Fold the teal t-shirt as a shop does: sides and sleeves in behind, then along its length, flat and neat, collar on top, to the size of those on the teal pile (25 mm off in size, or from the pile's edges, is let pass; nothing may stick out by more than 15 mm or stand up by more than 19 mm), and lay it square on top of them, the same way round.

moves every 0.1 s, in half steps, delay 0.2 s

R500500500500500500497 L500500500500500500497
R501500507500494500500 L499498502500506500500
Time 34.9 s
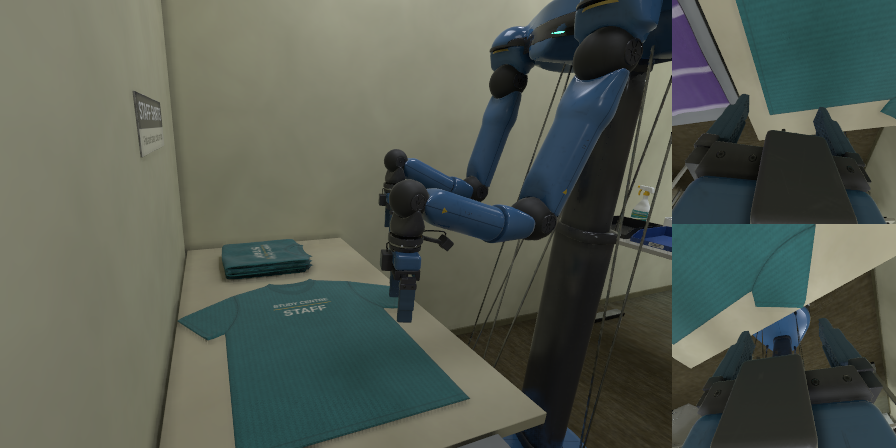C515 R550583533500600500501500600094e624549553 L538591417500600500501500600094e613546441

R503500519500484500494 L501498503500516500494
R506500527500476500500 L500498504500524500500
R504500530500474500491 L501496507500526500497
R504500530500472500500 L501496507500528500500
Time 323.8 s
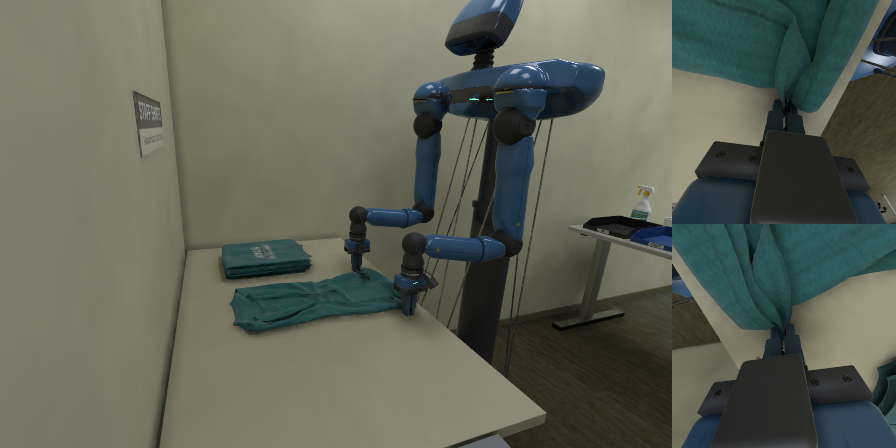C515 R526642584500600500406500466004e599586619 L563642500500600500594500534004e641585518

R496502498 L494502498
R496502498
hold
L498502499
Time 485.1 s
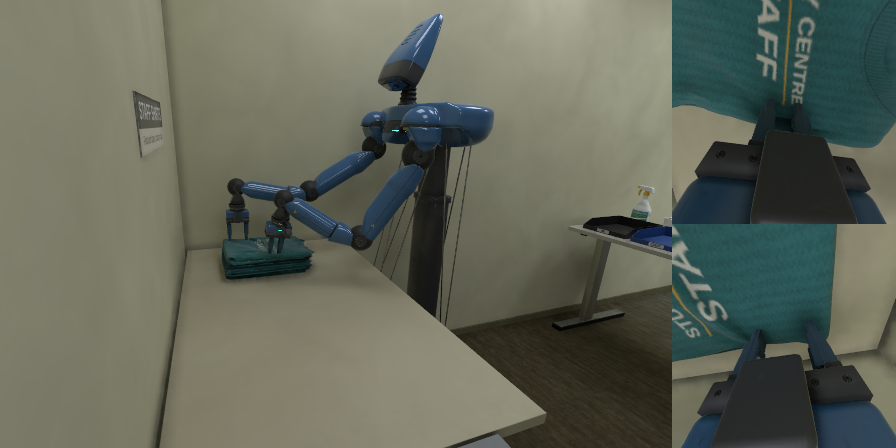C515 R397622616498600500406498466058e474570641 L444622576480597515593514533026e528599564

R496498514 L506498481
R496500514 L508498482
R495500515 L508500482
R495500515 L506500481
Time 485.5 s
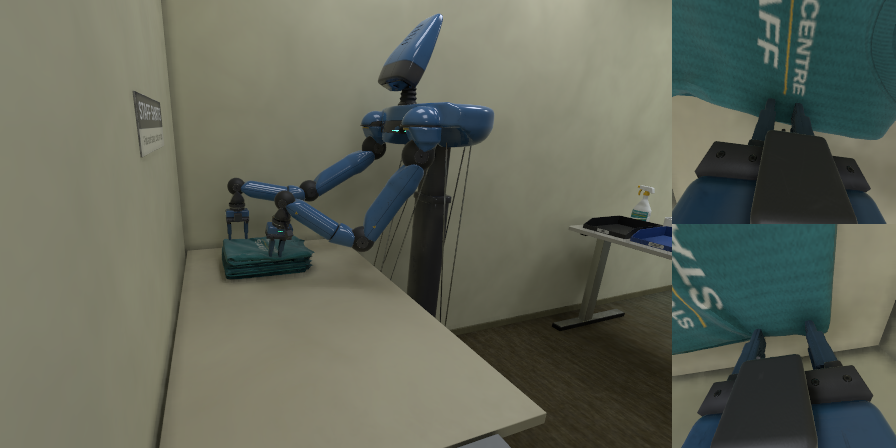C515 R397622619498600500406498466058e474570643 L445622572480597515593514533026e529600562

R495498511 L505498483
R497492507499500502500 L503490488497500503500
R499482506498500506500 L502482494493498506500
R501470503497500507500 L503470499491498507500
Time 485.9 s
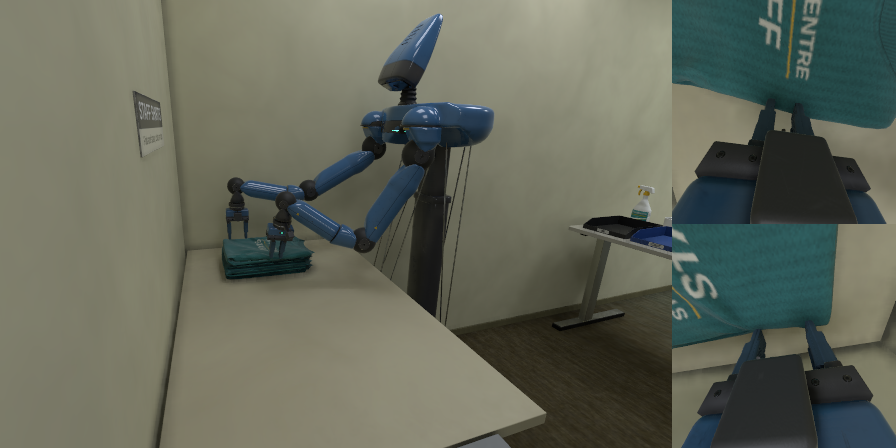C515 R395622622498600500406498466058e473570644 L447622568480597515593514533026e530601560

R501458498495500511500 L500458500487498510500
R502452494495500515500 L499450502484498513500
R503452493495500515500 L499450506483498514500
R504470495 L498468504489498510500
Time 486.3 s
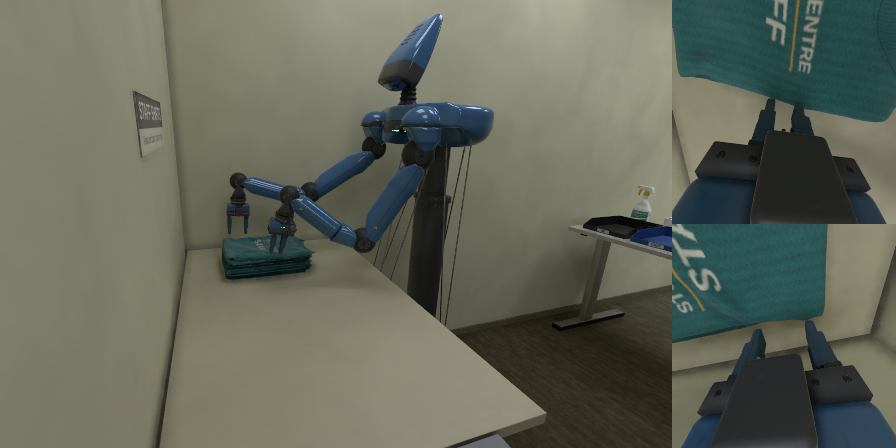C515 R395616623492600497406492466058e475573646 L447616567474596508592522533026e530601562

R503490499499500502500 L499490502
hold
hold
hold
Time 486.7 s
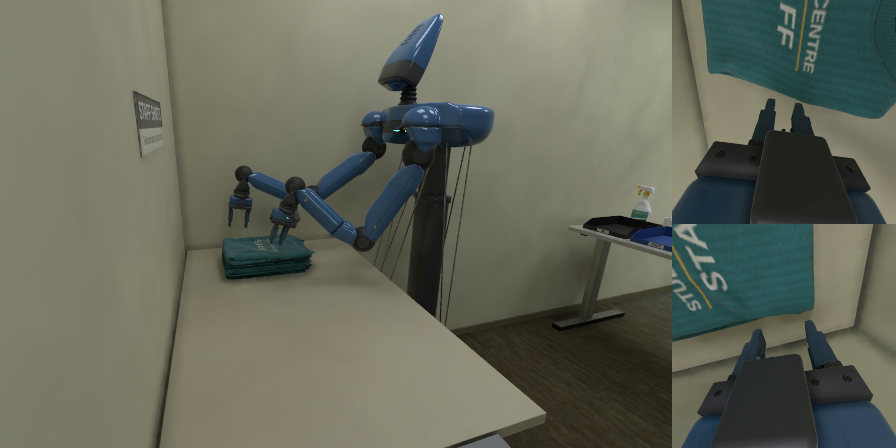C515 R396609622485599495407484467058e478576646 L447609568467594500589531532026e530601564

hold
R504492495498500504503 L498494506497500501505
R508486491498500506496 L493488510496498505506
R514484489497500507500 L490484513493498506500
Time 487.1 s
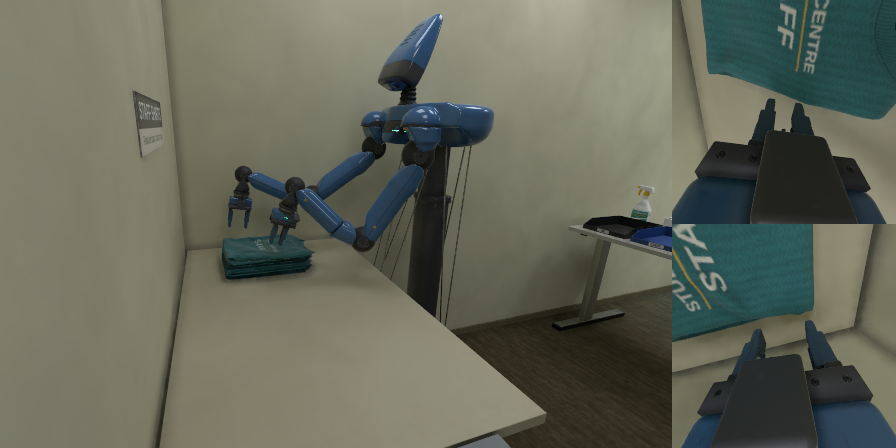C515 R396609622485599495407484467058e478576646 L446609568467594500589531532026e530601564

R515480487496500509494 L487482516493498506509
R517478486498500510500 L485480520492498508500
R518476484497500512497 L484478521492498509504
R518478484495500511500 L485478520492498509500
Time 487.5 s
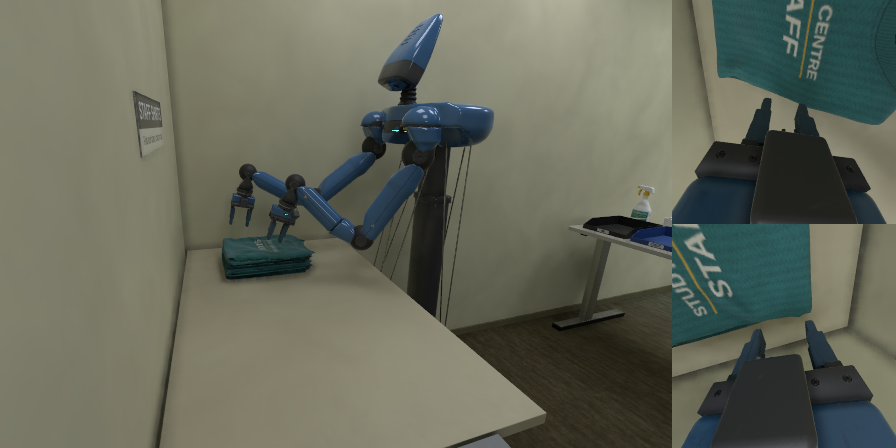C515 R398605619479598492408478467052e481580645 L444606571464593495588536532036e529600567

R518478484495500511500 L485476520492498509504
R518480484496500509500 L485476520492498509500
R515480485496500509497 L486478518492498508500
R512484488497500507500 L487482514493498506500
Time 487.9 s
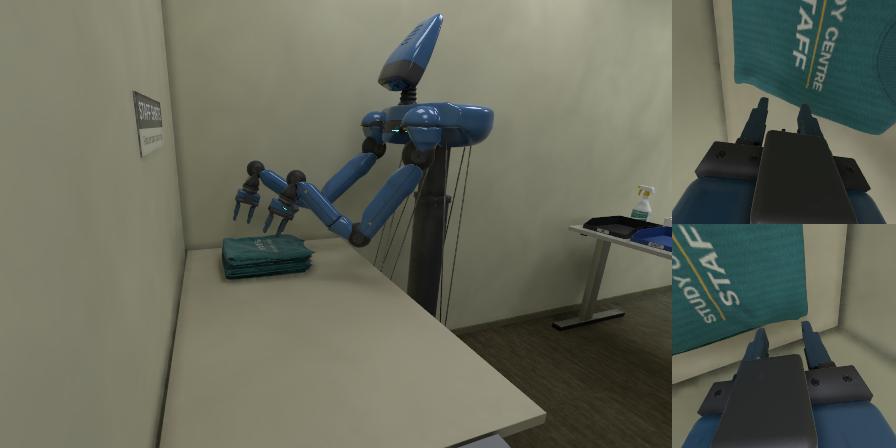C515 R402600616471595490411469468049e485584644 L441601575457590488584544531044e527598570

R511488490498500506500 L491486511496498505500
R507492494 L495492507498500504500
L497498501499500502505
L500500500
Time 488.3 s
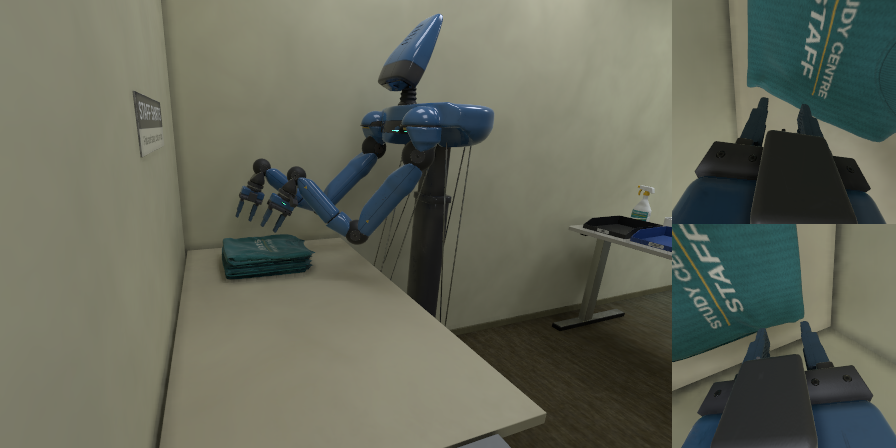C515 R405597613465593487413463469046e488587644 L438597579453587483582549530044e525597574

hold
L500500500500500500497
hold
hold
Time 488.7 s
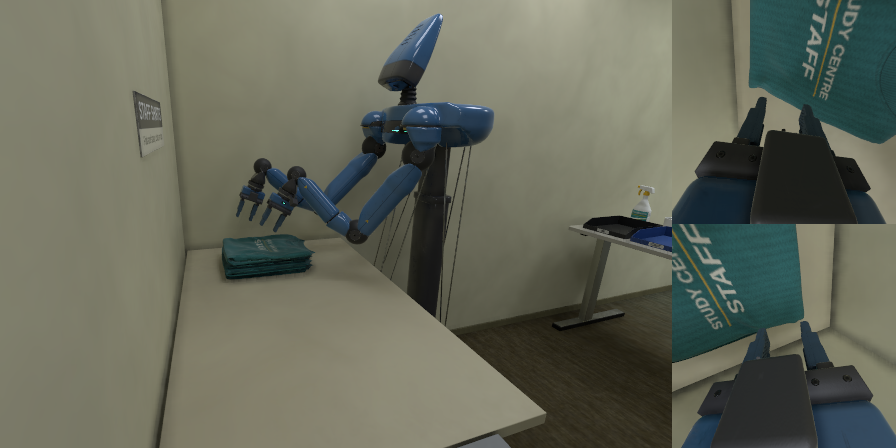C515 R405597613465593487413463469046e488587643 L437597579453586483581550529049e525597574

B499500500
B491499500
L502498501 B476498501
B461498501
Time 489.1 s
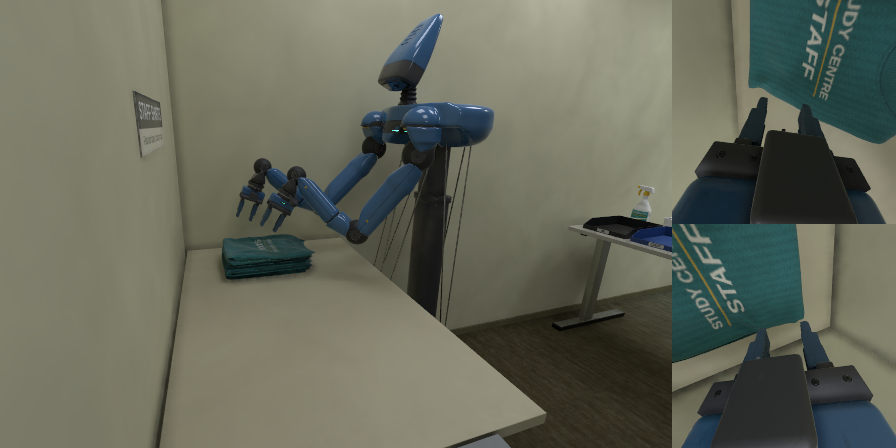C515 R406597613465593487413463469046e488587644 L438597579453587483581550529046e525597574

B452497501
B450497501
B454497501
R494506498500500500500 B464498501
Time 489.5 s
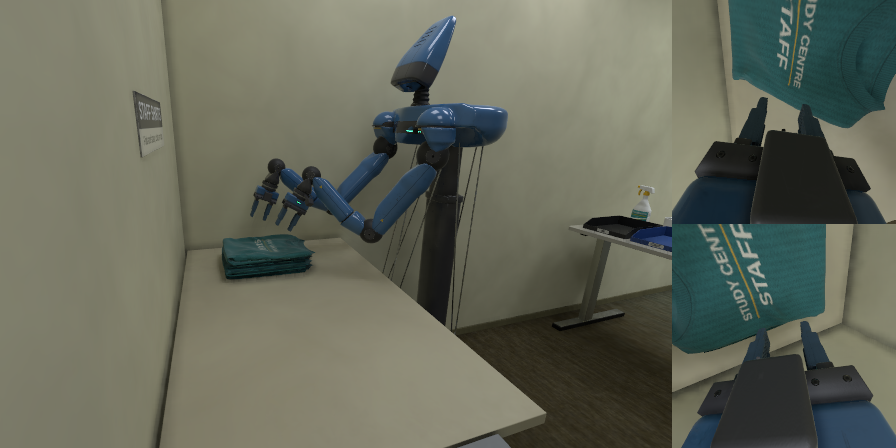C515 R423596618465593487413463469046e502587648 L455597584453586483581550530046e540597579

B480499501
hold
hold
hold
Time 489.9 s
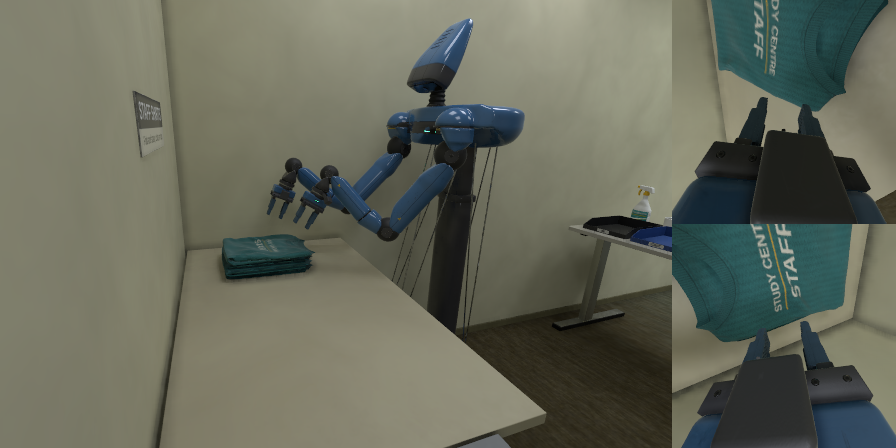C515 R437596622464592487413462468046e518587653 L469596588452586483581551530046e555597583

hold
hold
hold
hold
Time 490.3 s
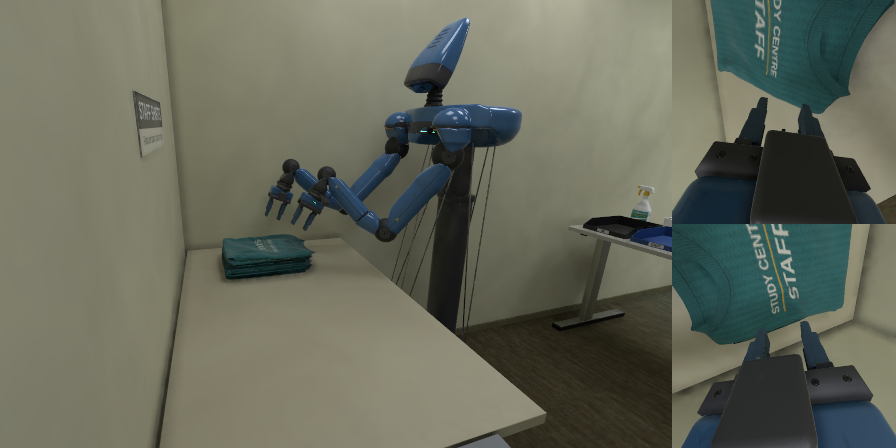C515 R435597621465593487413463468046e518587653 L467597588453587483581550530046e555597583

hold
hold
hold
B501500500
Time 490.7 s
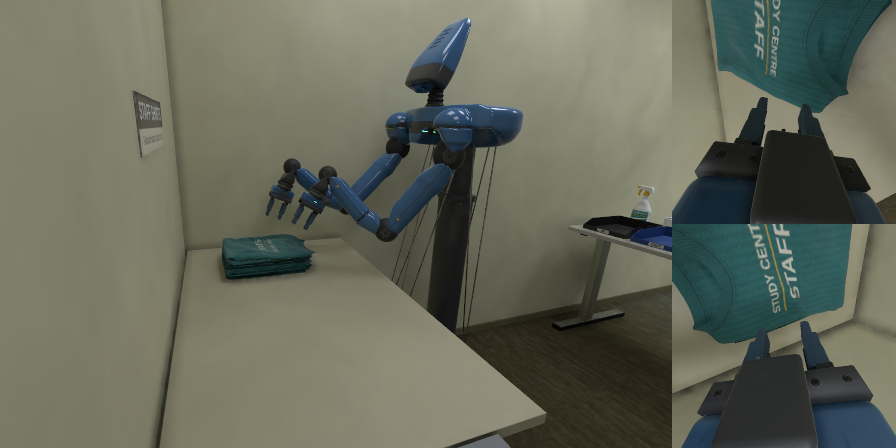C515 R435597621465593487413463468046e518587653 L467597588453587483581550530046e555597583

B505500500
B511501500
B517502499
B522502499
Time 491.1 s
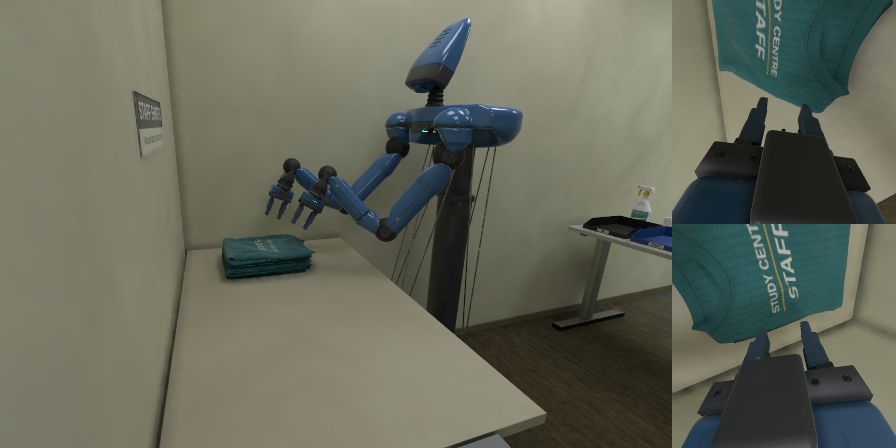C515 R434596621464593487413462468046e517587653 L467596588453586483581550530046e554597583

B527502500
B529502500
B530502499
B530502499
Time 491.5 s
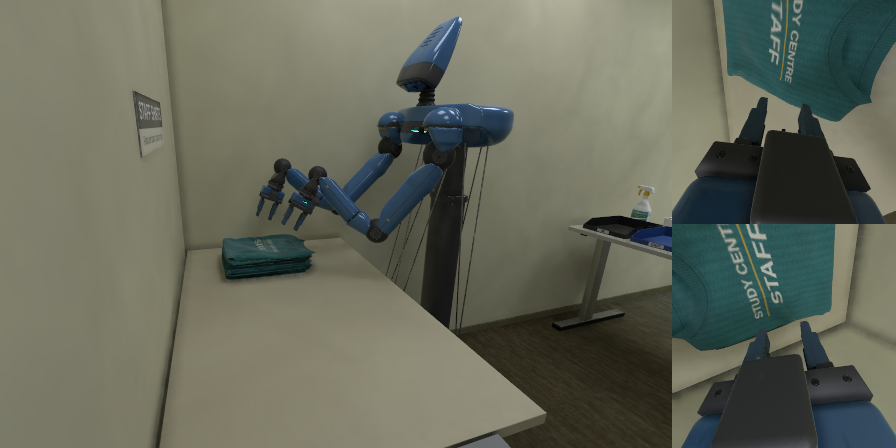C515 R424597618465593487413462469046e508587649 L456597584453586483581550530046e545597580

B529503499
B526502499
B522502500
B517501500
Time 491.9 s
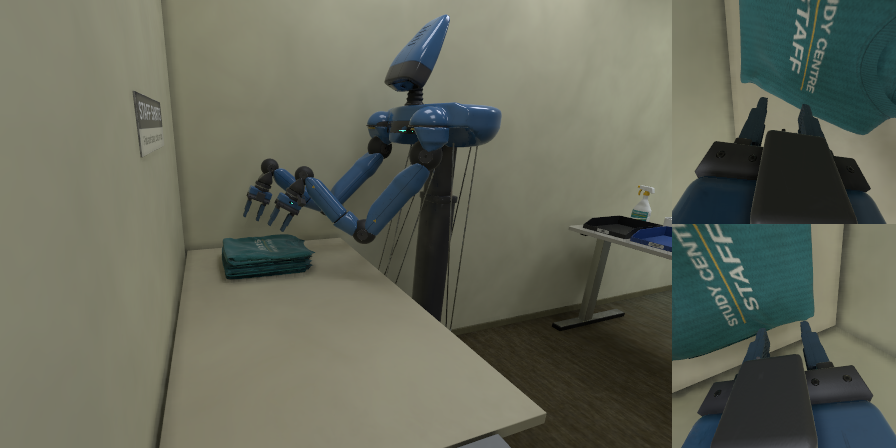C515 R411597614465593487413463469046e495587645 L443597580453587483581550529046e533597576

B512501499
B506500500
hold
hold
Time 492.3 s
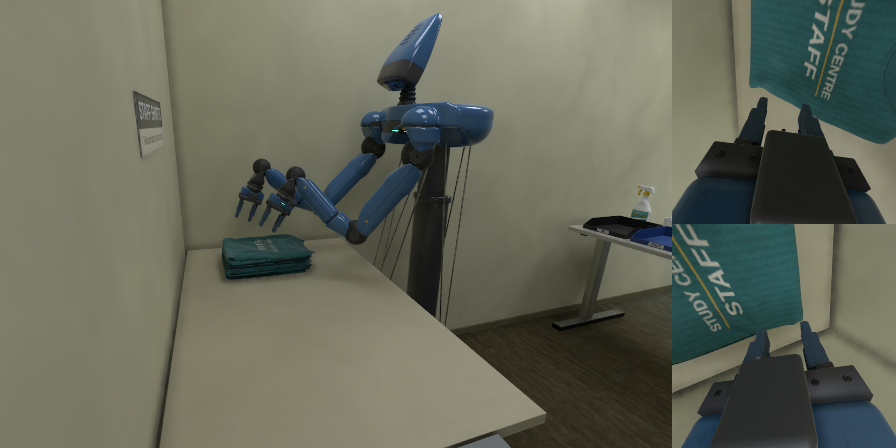C515 R404597612465593487413463469046e488587643 L436597578453587483581550529046e525597573

hold
hold
hold
R508506501500500500503 L490506498502500496505
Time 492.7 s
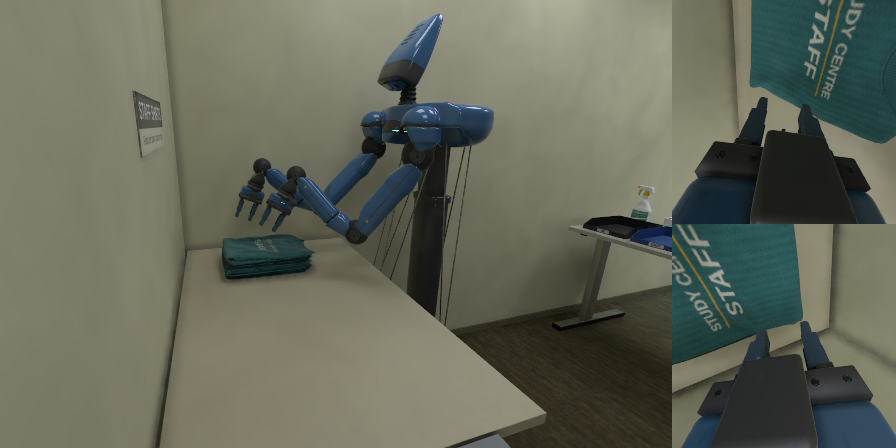C515 R405596612465593487413462469046e487587643 L437597578453586483581550529046e524597573

R518510503500500500495 L482510497505500493504
R525514502 L476510496506502492500
R528516501500500500492 L471512496507502490506
R532518501 L468516497507502490500
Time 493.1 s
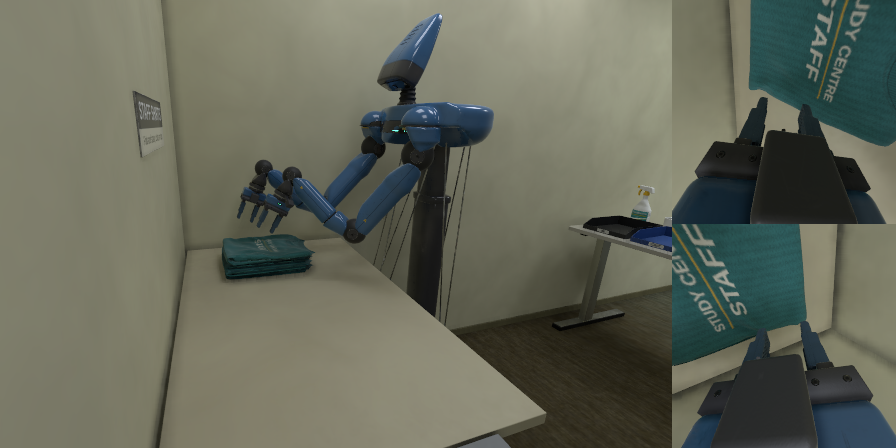C515 R407598612465593487413462469046e489589643 L434598577456588485583547530046e523595572

R535520500500500500493 L468518499507502488505
R538522499 L468520497510500487500
R538524497500500500496 L468520497510500487500
R542524494 L470522498510502487500
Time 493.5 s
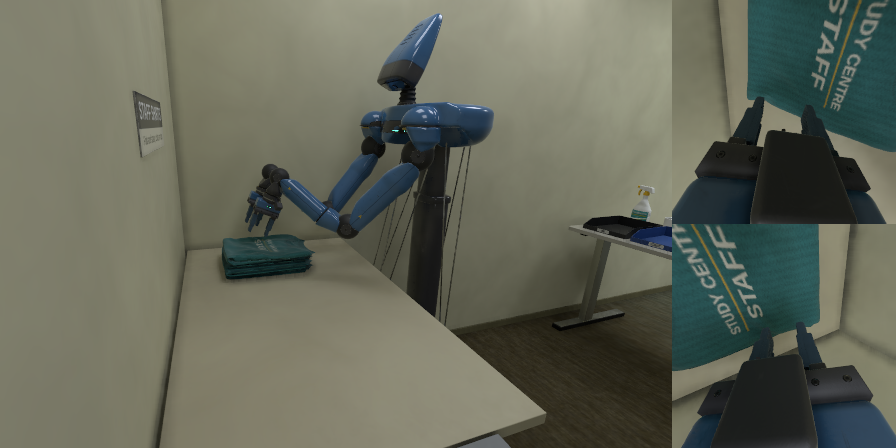C515 R415603612464593487413462469035e495594644 L427602577464593491587537532055e516590571

R543526492501500498500 L472524499510502487503
R543526490502500494500 L474526500509502489500
R544524489503500493500 L476524500509502489500
R543522486503500493500 L478526499509502489500
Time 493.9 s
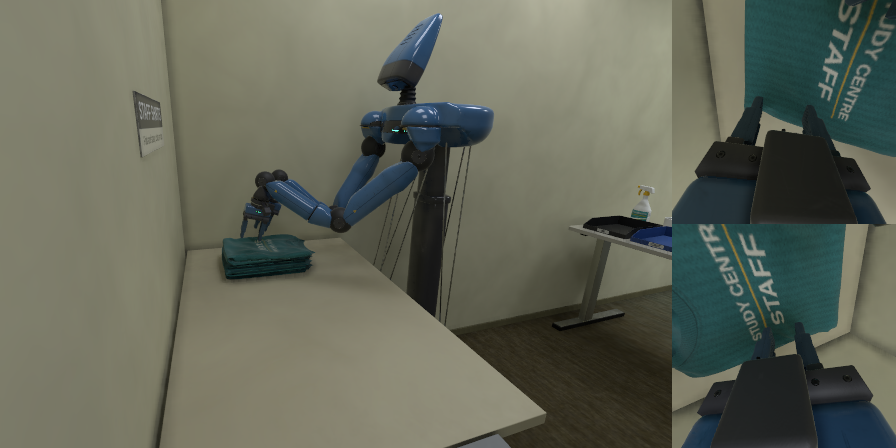C515 R424608611465593488412463469031e503599645 L420608576474597498591525533058e509584569

R545522482504500491503 L482526501511502490500
R541522485503500488500 L486526503511500490500
R534522491503500488500 L487524501510500491500
R525524498504500491500 L491524496509500493500
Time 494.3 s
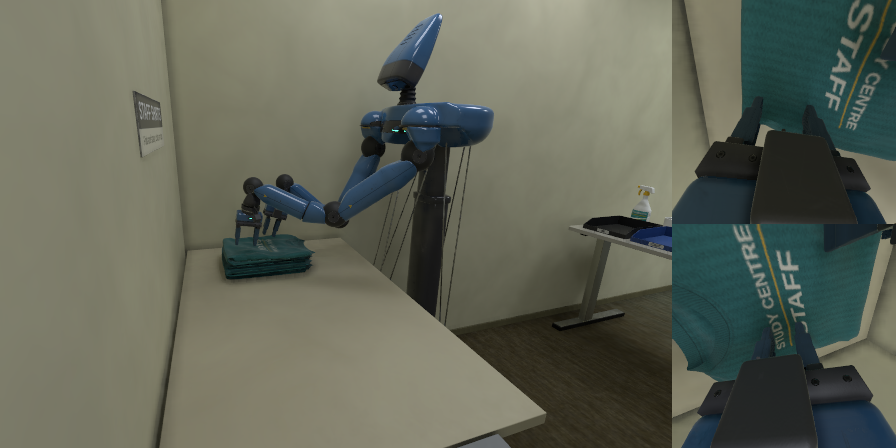C515 R434614607471595490410470468031e509602645 L415614577483598506593514533058e503578567

R519526502504500491496 L494526493509500493500
R514524504502500490500 L496524489507502494500
R506522507502500490500 L499520487506502496500
R498514514 L502512486
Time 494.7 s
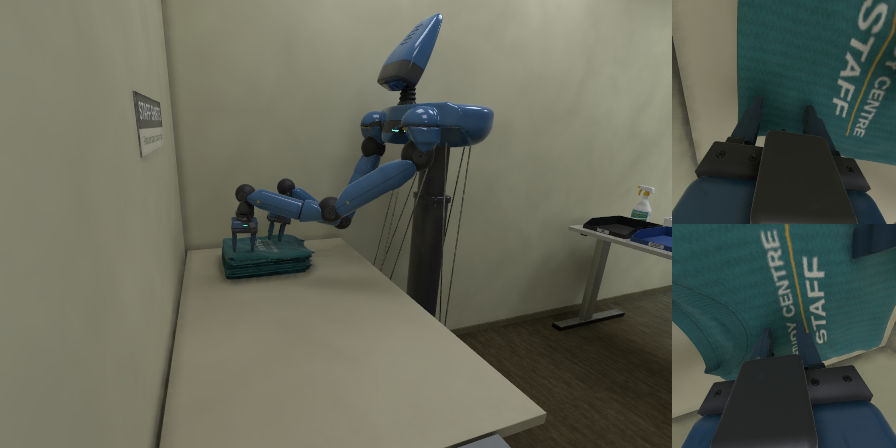C515 R439619607479597493408478467033e511603645 L413620575489599513594506534058e499573564

R496504520 L505506485
R494500524 L505502485
R491500525 L504500486
R490500522 L504500486
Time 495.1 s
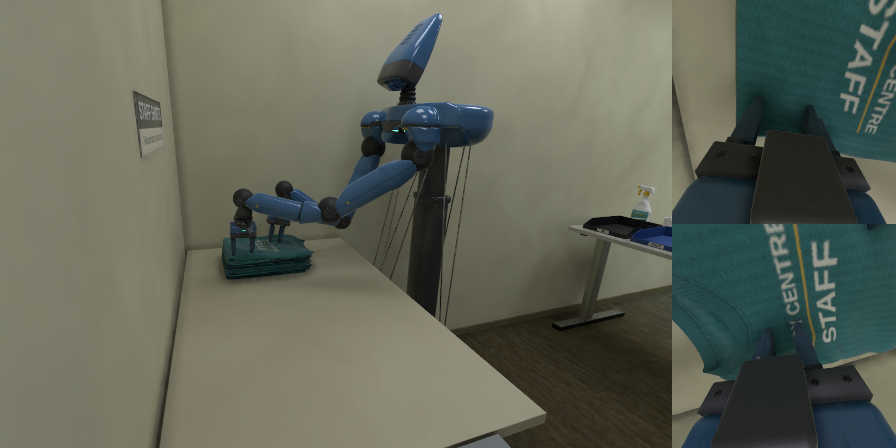C515 R439622610482598493407481467030e511603646 L414623572491598515594504534058e499573562

R490500522 L505500485
R491500520 L505500485
R493500521 L505500485
R492500523 L506500485
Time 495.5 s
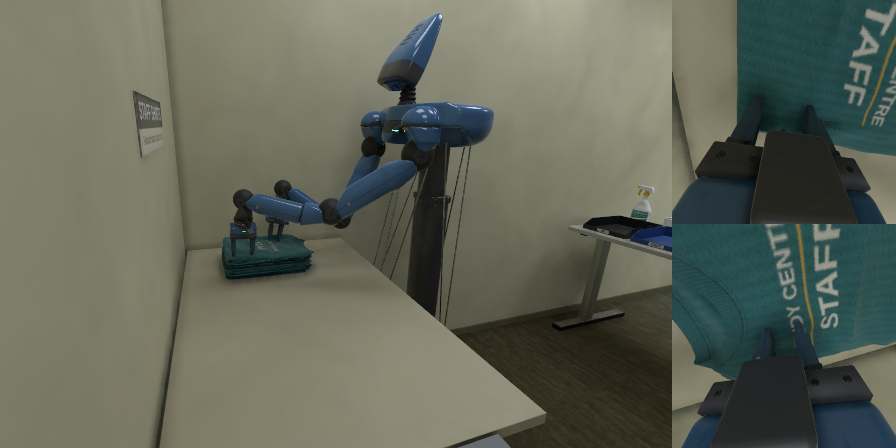C515 R436622616482598493408481467030e511603648 L415623569490598515594504534058e500574561

R492500523 L506500487
R492502523 L506500487
R492502523 L505500485
R492500523 L505500485
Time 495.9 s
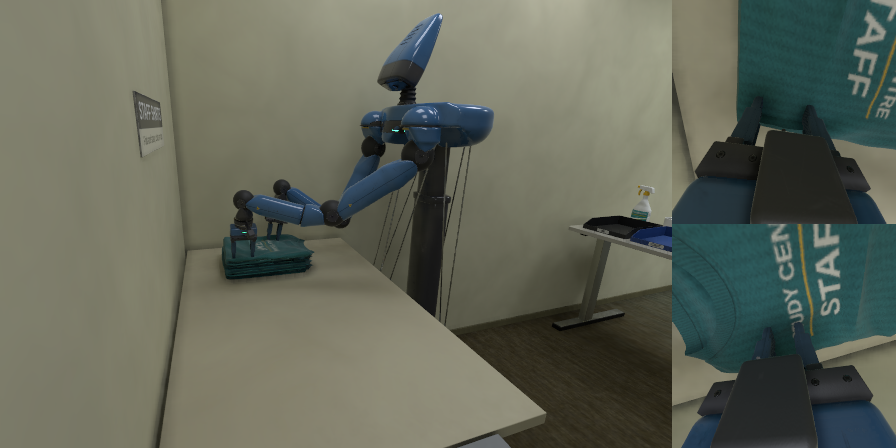C515 R435622621482598493407481467030e510603650 L416623566490598515594504534058e501575559

R493498525 L504498486
R494498524 L504500486
R492500523 L505500485
R490500522 L505500485
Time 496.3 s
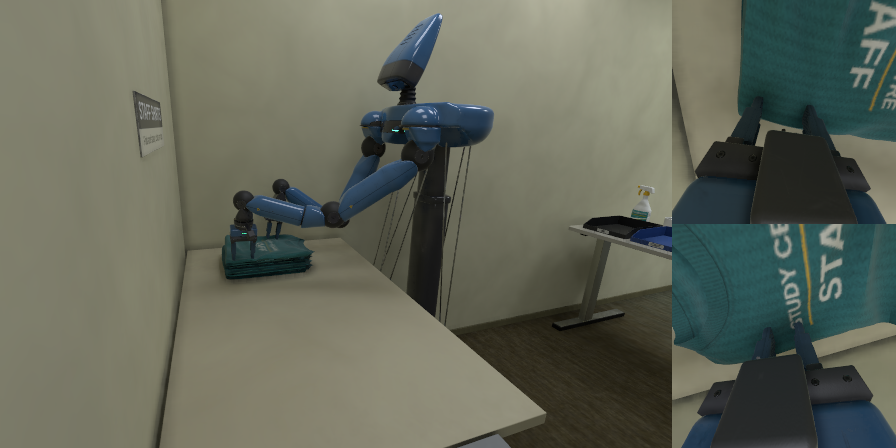C515 R433622626482598493408481467030e510603652 L417622563490598515594504534058e501576557

R489500521 L505502485
R490500522 L505502485
R493498521 L504498486
R495490515500500504500 L502490490497500501500
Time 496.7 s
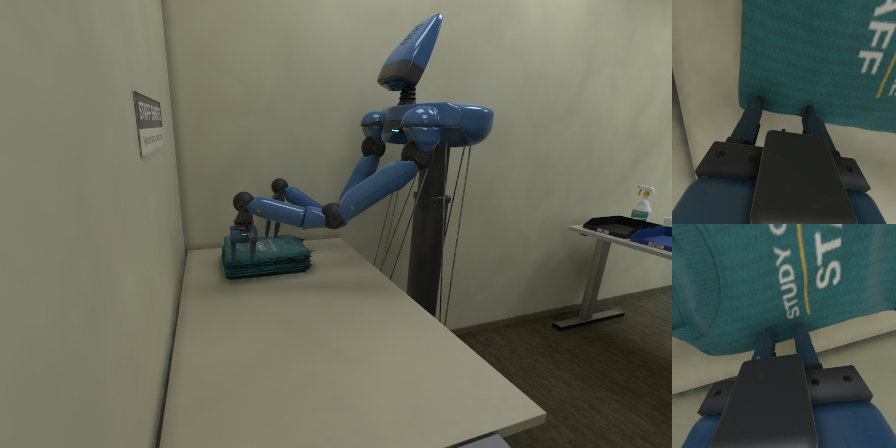C515 R431622631482598493407481467030e509603654 L418623559490598515594504534058e502577556

R497480507499500508500 L502482496495500502500
R498468499495500511500 L501468498491498505500
R498458495494500515500 L501456498488498508500
R497454492494500519500 L500450504484500513500
